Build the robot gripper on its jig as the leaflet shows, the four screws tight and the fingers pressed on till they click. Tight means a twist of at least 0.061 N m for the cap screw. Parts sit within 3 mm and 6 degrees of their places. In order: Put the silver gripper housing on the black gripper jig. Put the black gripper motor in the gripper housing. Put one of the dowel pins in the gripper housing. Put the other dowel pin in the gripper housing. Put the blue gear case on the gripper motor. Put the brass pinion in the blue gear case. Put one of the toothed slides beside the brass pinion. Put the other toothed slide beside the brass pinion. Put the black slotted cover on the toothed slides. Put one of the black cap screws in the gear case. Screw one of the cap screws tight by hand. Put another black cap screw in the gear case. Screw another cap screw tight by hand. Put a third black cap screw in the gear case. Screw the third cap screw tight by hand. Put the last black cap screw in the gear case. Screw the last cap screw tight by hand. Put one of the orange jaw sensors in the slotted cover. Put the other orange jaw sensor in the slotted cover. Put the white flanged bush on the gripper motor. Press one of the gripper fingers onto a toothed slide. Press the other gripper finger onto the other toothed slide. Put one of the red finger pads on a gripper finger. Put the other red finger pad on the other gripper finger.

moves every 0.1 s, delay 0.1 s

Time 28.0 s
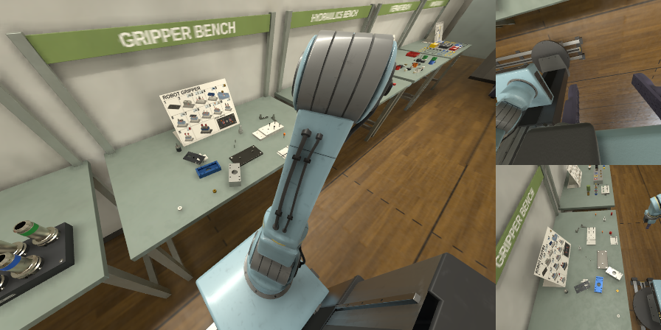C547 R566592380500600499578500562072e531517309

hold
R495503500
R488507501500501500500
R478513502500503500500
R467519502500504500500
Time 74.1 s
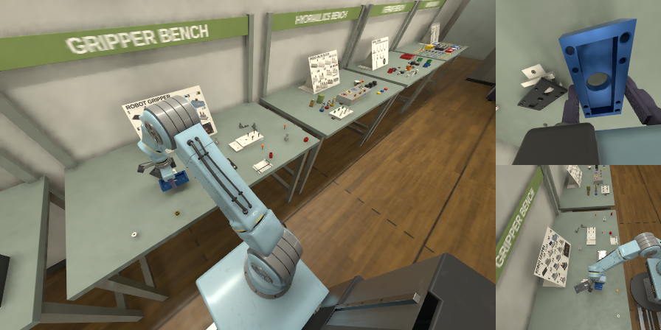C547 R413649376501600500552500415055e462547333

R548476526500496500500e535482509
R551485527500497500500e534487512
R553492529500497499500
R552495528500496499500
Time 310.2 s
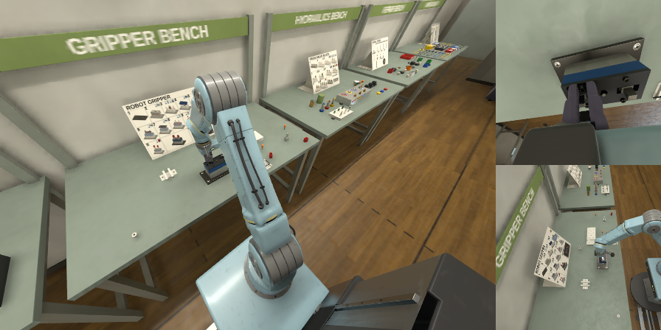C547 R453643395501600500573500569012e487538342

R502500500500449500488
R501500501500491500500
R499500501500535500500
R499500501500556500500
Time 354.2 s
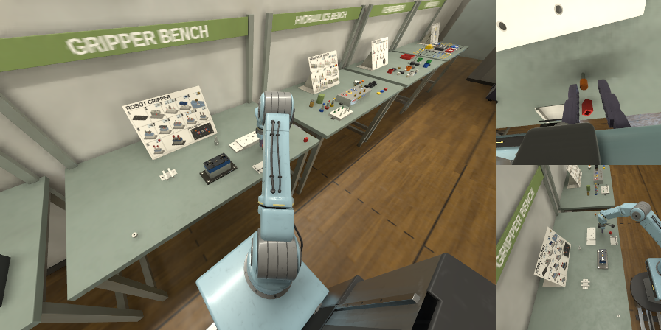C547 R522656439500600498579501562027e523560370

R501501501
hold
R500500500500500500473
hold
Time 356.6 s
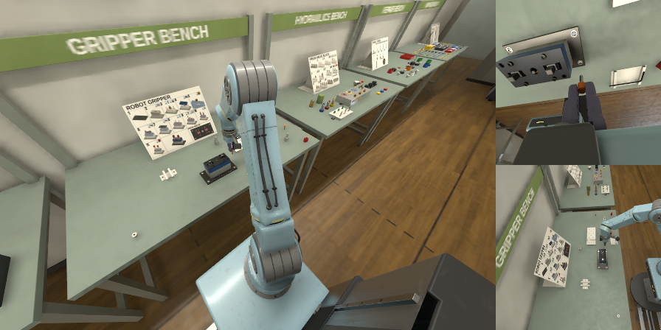C547 R480633403500600499579501562010e503532341

R493504494
hold
hold
hold
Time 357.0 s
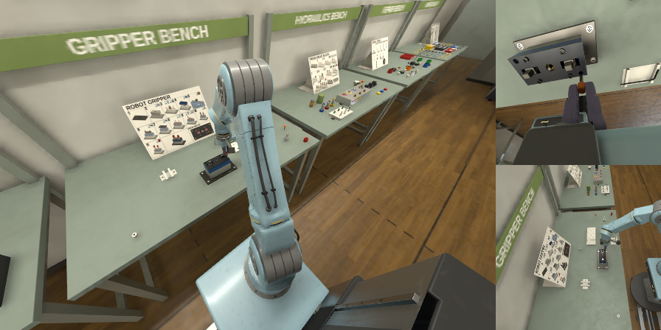C547 R476634399500600499579501562010e500532339

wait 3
R499501500
R499503500
R499504500
R500504500
R500503500500500499500
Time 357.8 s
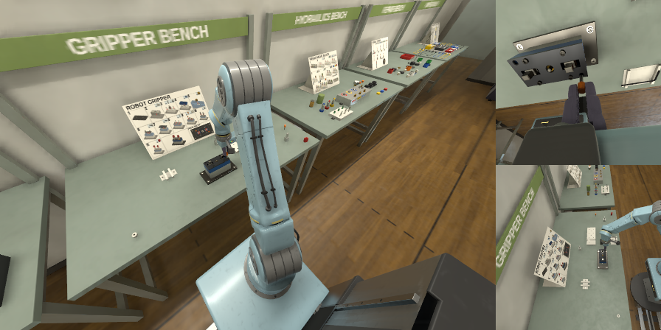C547 R475635399500600499579501562010e500532340

R500503500
R500503500
R500503500
R500503500
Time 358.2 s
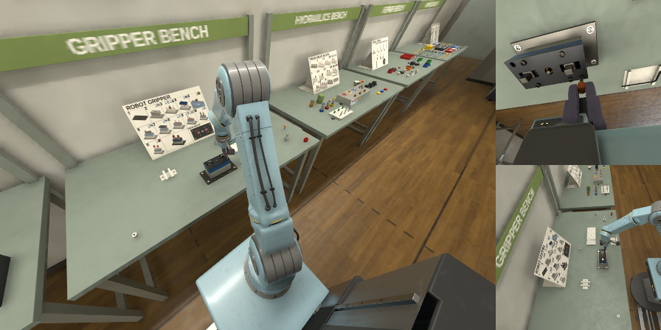C547 R475637399501600499579500562010e499533341

R500504500
R500504500
R500504500
R500505500
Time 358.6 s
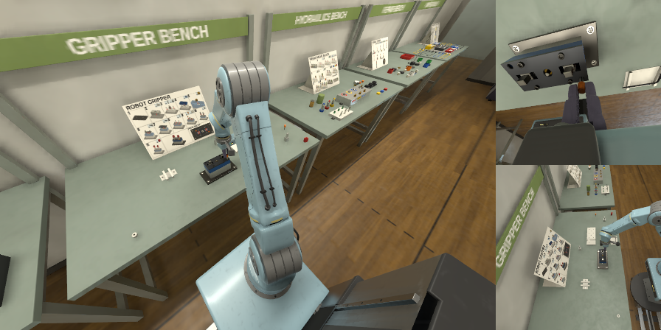C547 R475638399501600499579500562010e499533341

R500506500
R500505500
R500504500
R500504500
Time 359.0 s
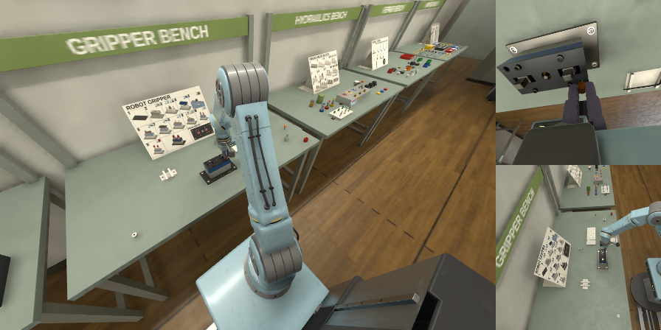C547 R475640399501600499579500562010e499534342

R500503500
R500502500
R500502500
hold
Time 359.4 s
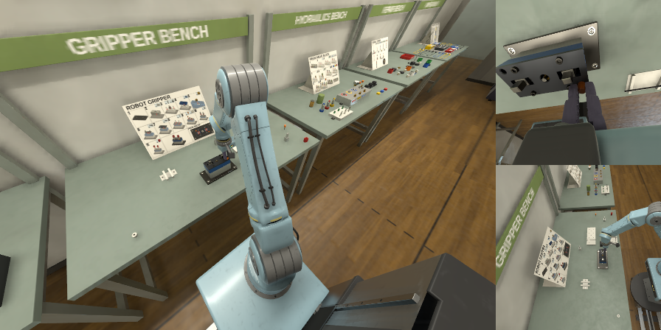C547 R475642399501600499579500562010e499535343

R500501500
hold
hold
R500501500500500500514
R500501500500500500509
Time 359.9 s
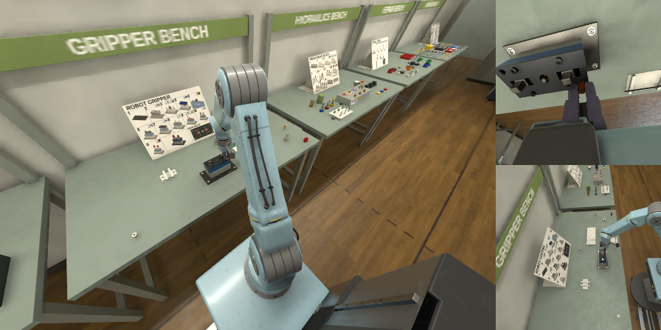C547 R475642399501600499579500562010e498535343

hold
hold
hold
hold
R499500500
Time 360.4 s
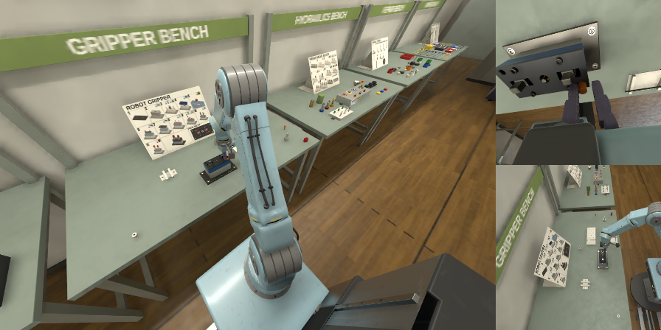C547 R475642399501600499579500562019e499535343

R499498499
R499492499
R502487502501499500508
R510487510502497499500
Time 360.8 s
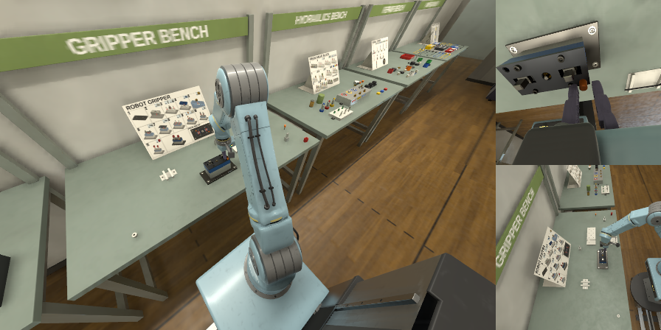C547 R475640399501600499578500562019e499534342

R520491520502493498500
R530495530504488496500
R538500538506483494500
R542503542507479492500
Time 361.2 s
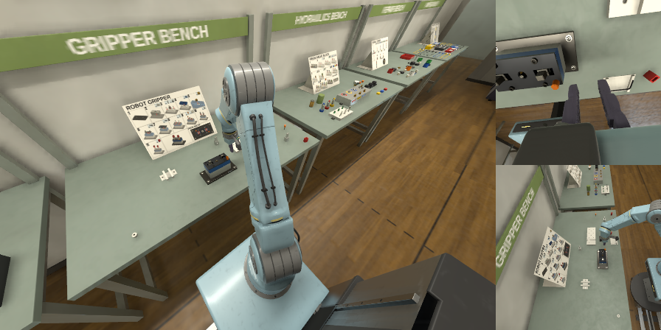C547 R485636409505600505569493572027e502534344

R544505544508476490500
R544506544508474488500
R544506544508472486500
R544505544507471484500
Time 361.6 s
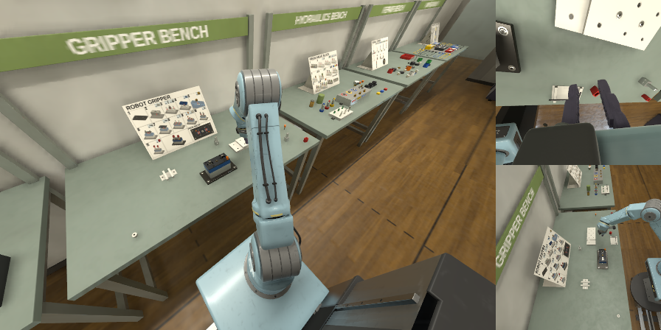C547 R504639428516597519536476590027e508540351

R544505544506471483500
R544505544505471481500
R544505544505472480500
R543505544504473478500
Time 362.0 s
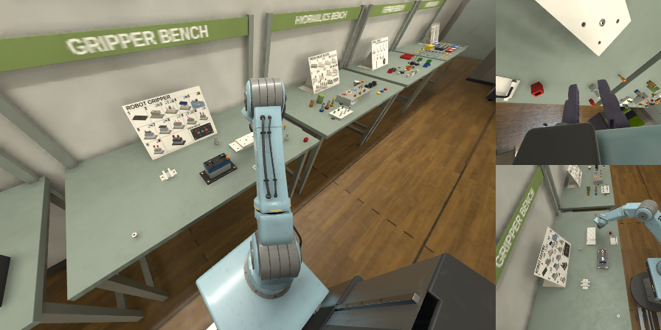C547 R524641447528589536487466593027e513547360

R543505544503475478500
R543504544502476478500
R544504544501478478500
R543506543500481478500
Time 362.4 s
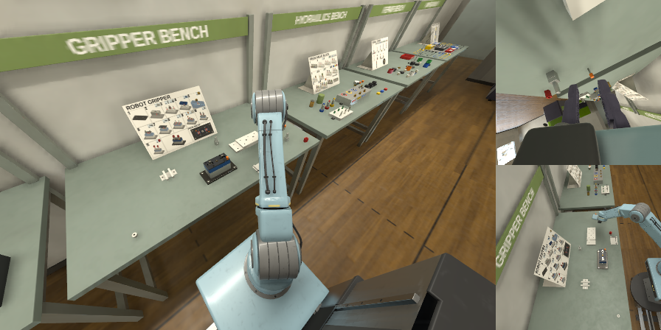C547 R543643466539577551444476579027e517558369

R541509542500483480500
R538512538500486483500
R533516533500490486500
R521517523501493491500
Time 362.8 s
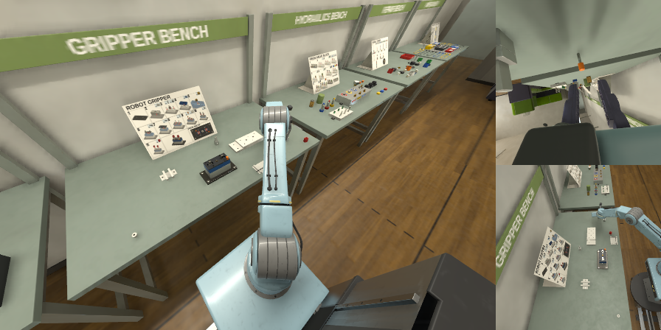C547 R560648483546565560423495564027e525575378

R510516512501496495500
R503509505
R500504502
hold
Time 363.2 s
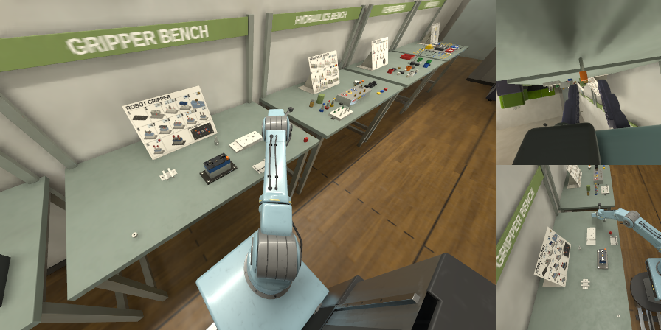C547 R565653488547562563420500560027e528587382

hold
hold
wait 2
R502502504
R504504508
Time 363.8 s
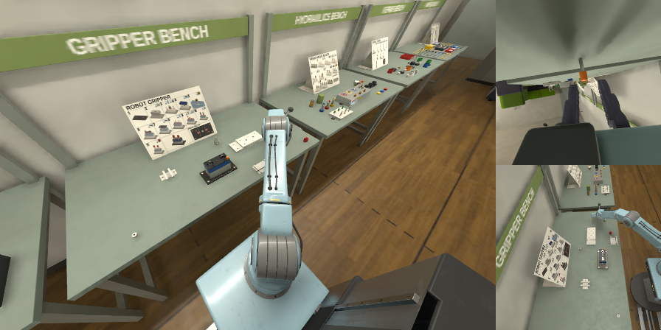C547 R565653488547562563420500560027e528587382

R506507509
R505507508
R504505506
R501502504
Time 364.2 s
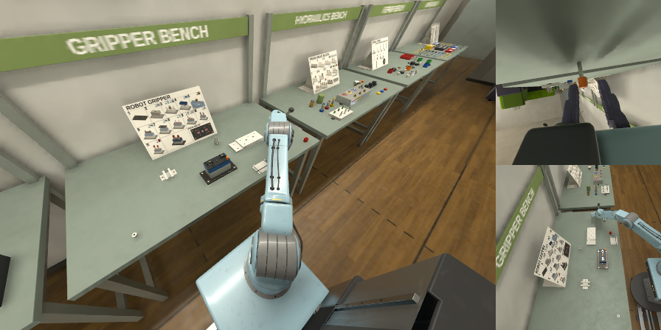C547 R567656491547562563420500560027e531594383

hold
hold
R500500500500499500473
hold
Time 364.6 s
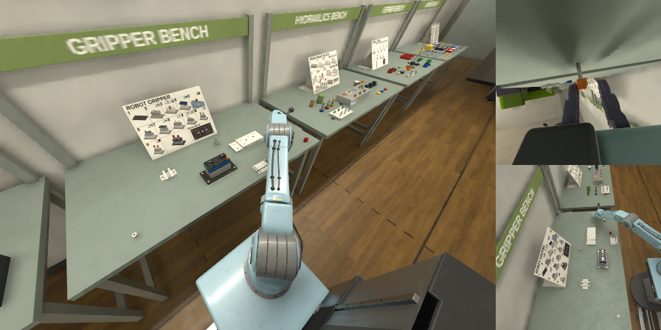C547 R567656492547562563420500560027e532596384

R500500500
hold
hold
hold
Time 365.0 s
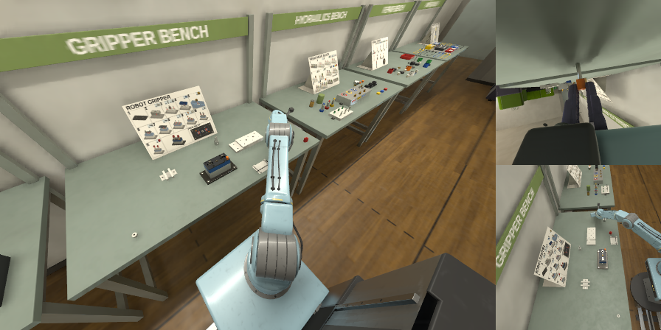C547 R567656492547562563420500559010e532595384

hold
hold
R498492498
R494483495500501500500
R482478486500502500500
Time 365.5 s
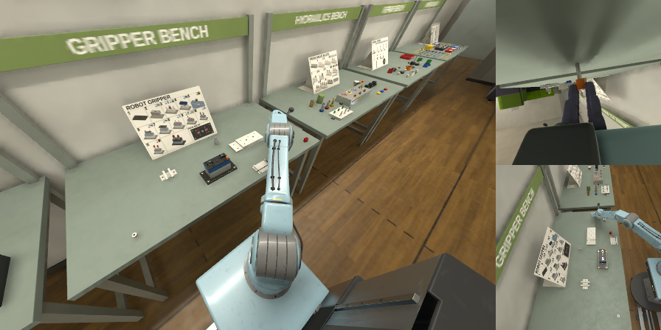C547 R567655492547562563420500559010e532594383

R470479475499503500500
R461482467499504499500
R457486462500505500500e454458482
R455490461500506500500e454464480
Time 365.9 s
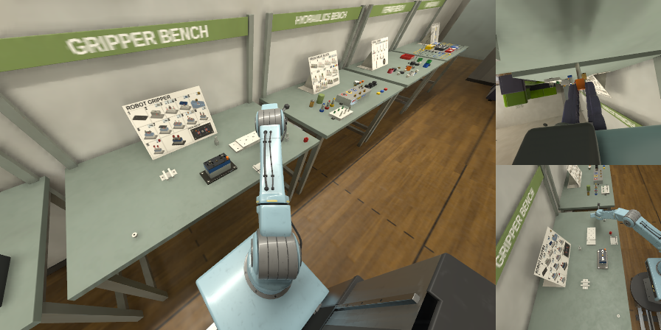C547 R555646482549562561422501562010e519577379

R456491460500507500500
R454492460499507500500
R454492460499507500500
R455493460500507500500
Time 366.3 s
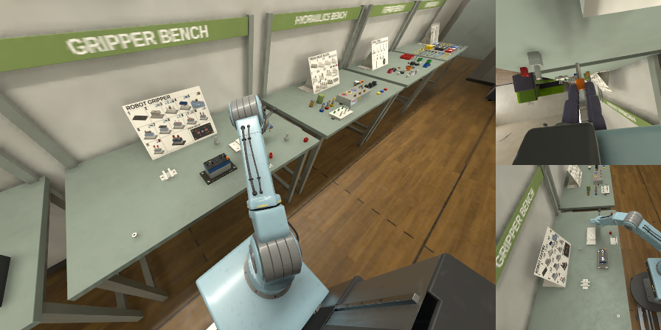C547 R535642465554562557427500569010e499563369

R454493460500508499500
R454492460499508499500
R454492460499508500500
R454493460500508500500
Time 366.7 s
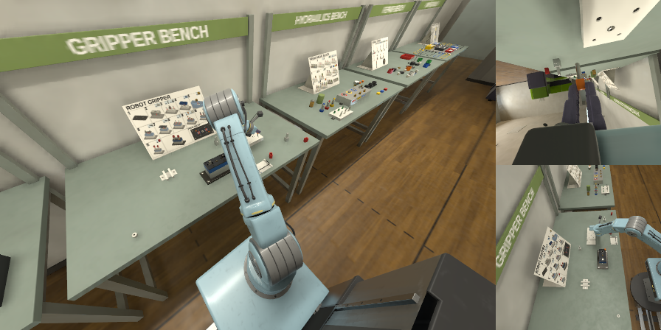C547 R516638448560561551435501576010e484555358

R454493461500508500500
R454492460500508500500
R454493460499507500500
R453493460499507500500
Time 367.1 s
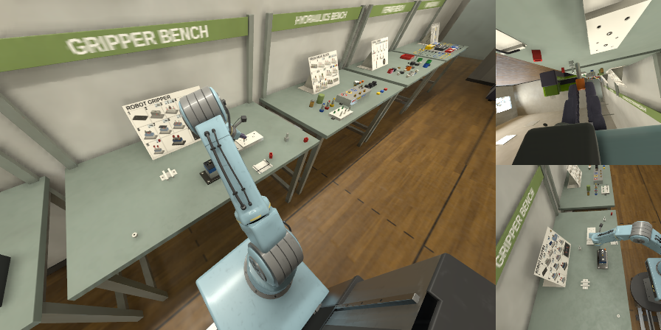C547 R496634431566561544444500583010e473549347

R454493460499507499500
R454492460500507500500
R453493460500506500500
R453494460499506500500
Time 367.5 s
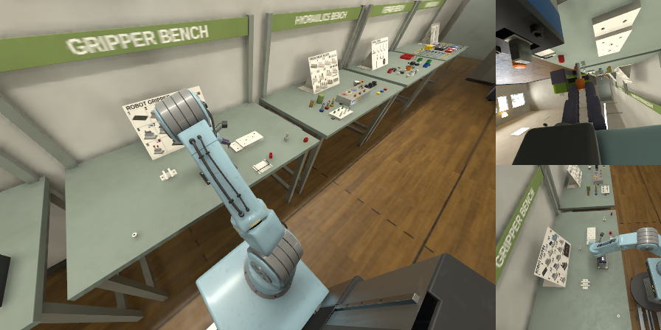C547 R476631414570561538452500588010e465547336

R454496462499505500500
R460500467500504500500
R469504473500503499500
R481509483
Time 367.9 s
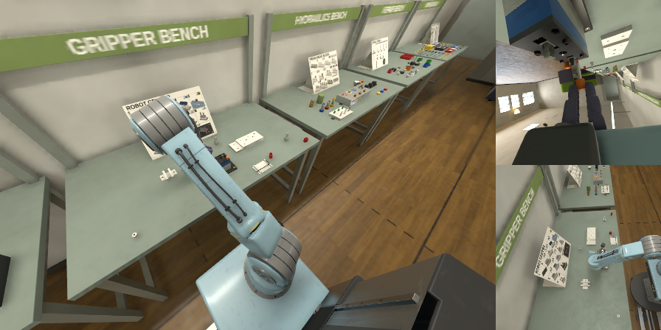C547 R457629397572561533459500591010e457547327

R491511492
R497508498
hold
hold
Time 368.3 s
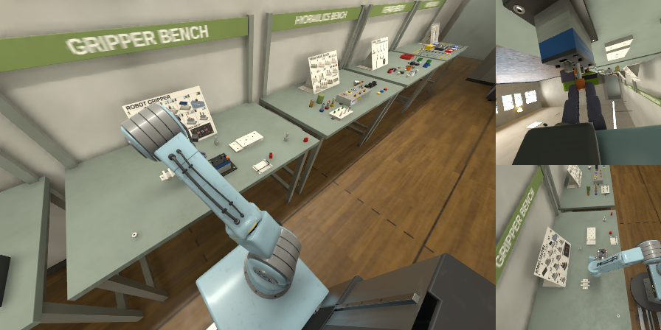C547 R452633393573560532460500592010e453550325

hold
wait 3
R500501500
R500502500
R500503500
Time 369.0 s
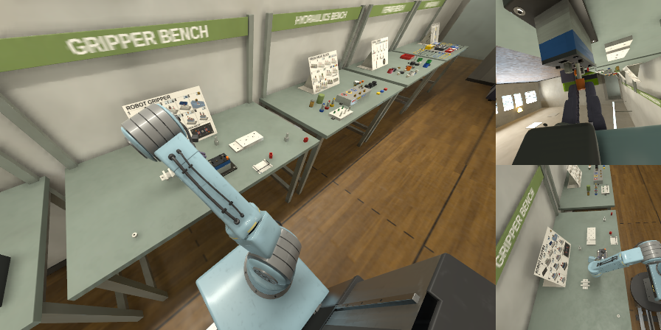C547 R452633393573561532460500592010e453550325

R500504500
R500504500
R501503500
R501502500500500501500
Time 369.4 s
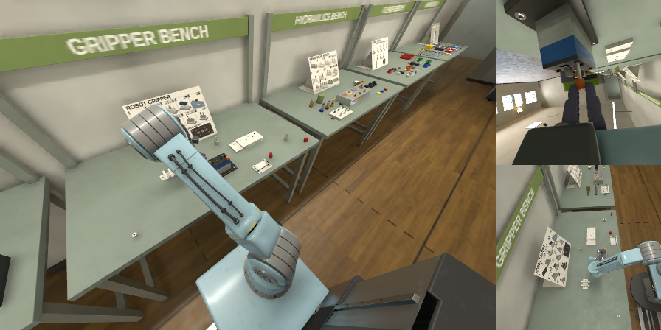C547 R452635393573561532460500592010e453551326

R500503500
R500503500
R500504500
R500505500
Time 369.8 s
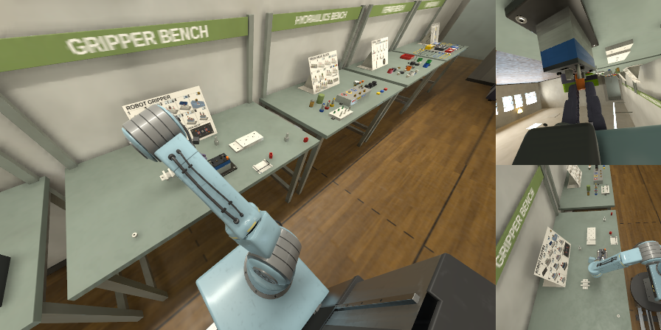C547 R452636393572561532460500592010e453551326

R500505500
R500505500
R500505500
R500505500
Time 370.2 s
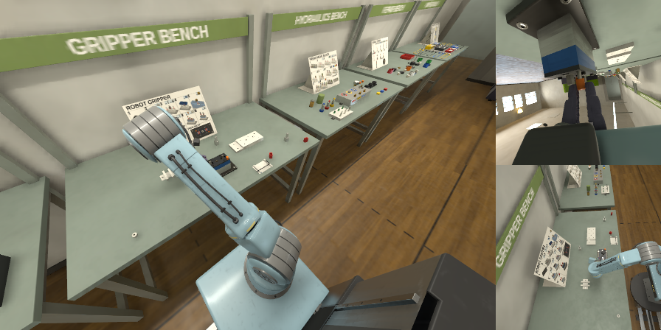C547 R452638393573561532460500592010e452552327

R500505500
R500504500
R500503500
R500503500
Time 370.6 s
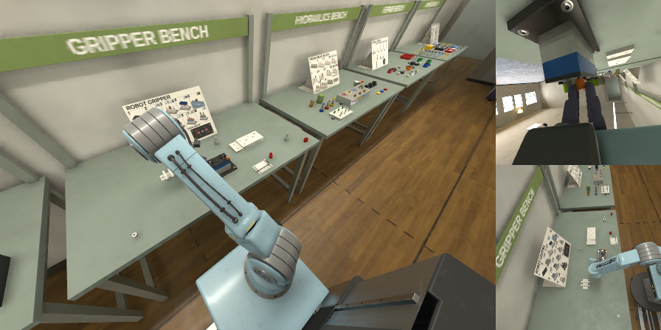C547 R452640393573561532460500592010e451553327

hold
R500502500
hold
hold
R500500500
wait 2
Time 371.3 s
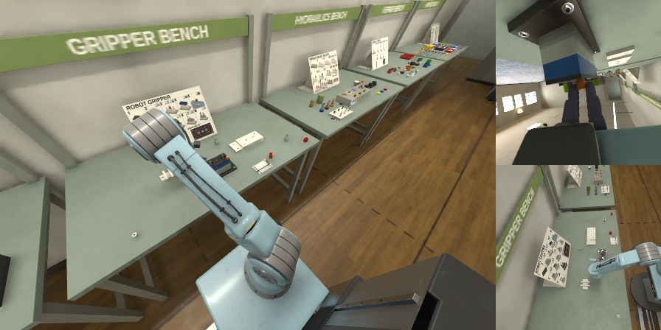C547 R452640393573561532460500592010e451553327

hold
R500500500500500500514
R500500500500500500509
hold
hold
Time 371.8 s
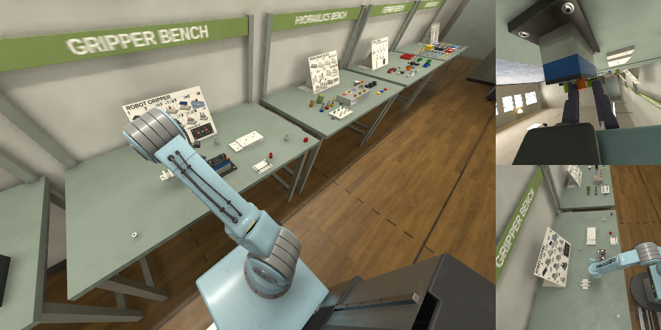C547 R452640393573561532460500592019e451553327

hold
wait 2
R499500498
R496495497
R492490496500500500514
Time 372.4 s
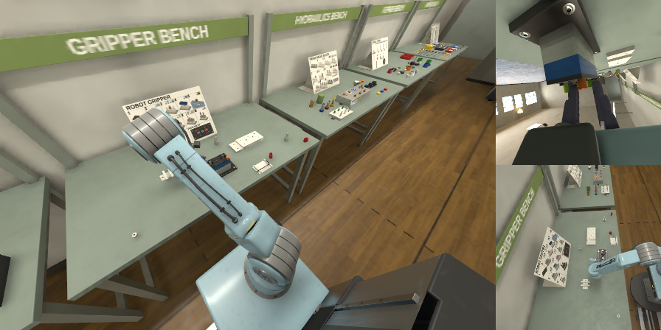C547 R452640392573561532460500592019e451553327

R493489495
R493491492499500501500
R488495483498500504500
R480500472498500506500
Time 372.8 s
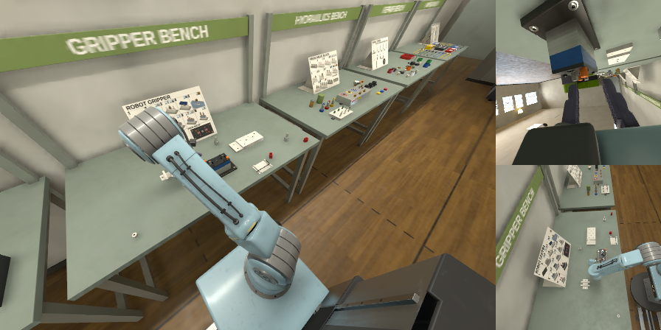C547 R448636389572562531460500592033e451551325

R473505461496500509500
R469508455495500512500
R468508453494500514500
R467509451493500515500
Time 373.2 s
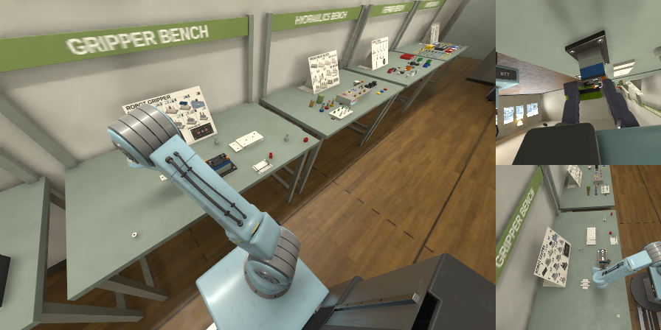C547 R436638372561574527460500592033e452547318

R466509451493500516500
R465510451492501517500
R465509452492501517500
R465510451492500517500
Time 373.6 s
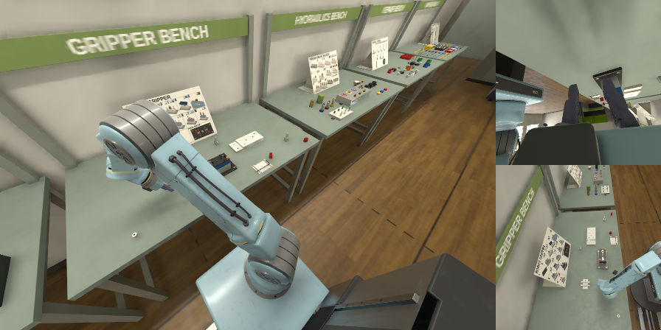C547 R421642350541589518460500592033e455542313

R465509451493500517500
R466509451493500517500
R466510451493500516500
R466512453493501514500
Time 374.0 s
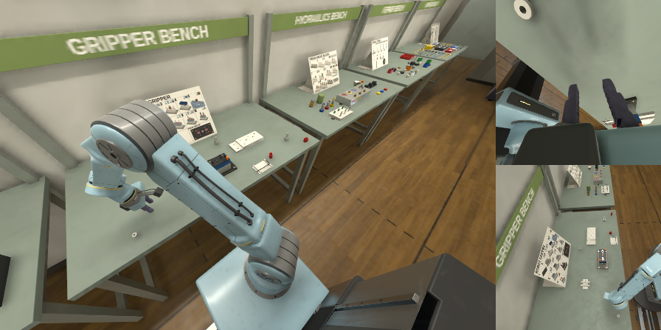C547 R406647328518598508460500592033e456540309

R469516458495501511500
R474519464496500509500
R483519476497500506500
R492516489499500503500
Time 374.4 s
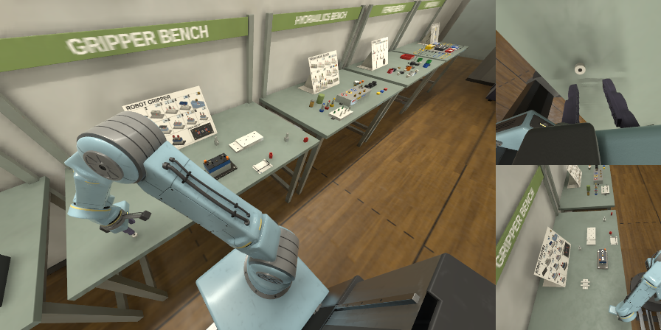C547 R394654311503600501460500592033e451543306

R497510496
hold
hold
hold
hold
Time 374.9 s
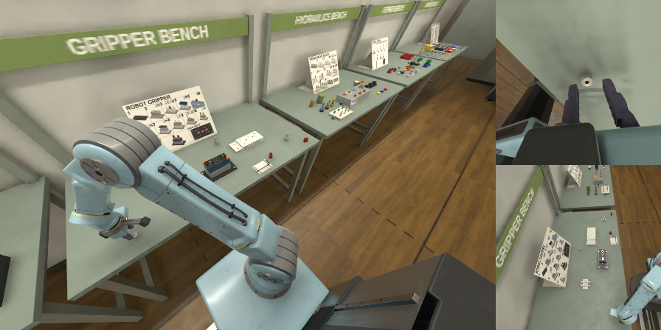C547 R393657309501600500460500592033e448545305

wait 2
R501504501499500500500
R502508502
R502511502
R501510501
